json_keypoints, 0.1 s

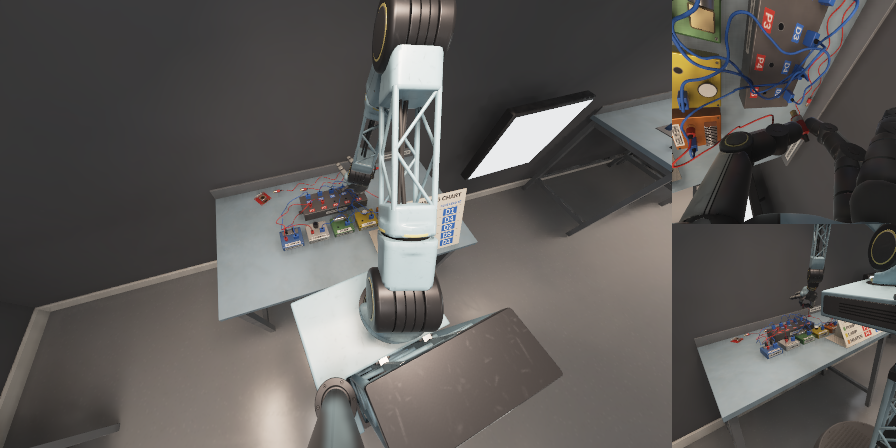R 659 -213 1050, 51 -25 -82, 86 17 48, 5, tips 0 11 161, 30 125 157, 0 39 182, -30 127 155. Camera 4 176 1885, 49 -21 -85, -39 -92 0
{"arm": {"points": [597.6, -182.4, 1148.9, 647.9, -215.0, 1044.2, 669.3, -210.7, 1056.0], "thumb": [0.0, 11.1, 161.1], "index": [30.3, 125.2, 156.5], "middle": [0.0, 39.2, 181.5], "ring": [-30.3, 126.6, 155.1]}}

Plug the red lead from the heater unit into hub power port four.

{"arm": {"points": [599.3, -174.1, 1152.2, 651.3, -207.5, 1048.9, 668.5, -203.5, 1058.2], "thumb": [0.0, 13.9, 158.9], "index": [30.3, 126.7, 155.0], "middle": [0.0, 28.8, 179.5], "ring": [-30.3, 125.8, 154.9]}}
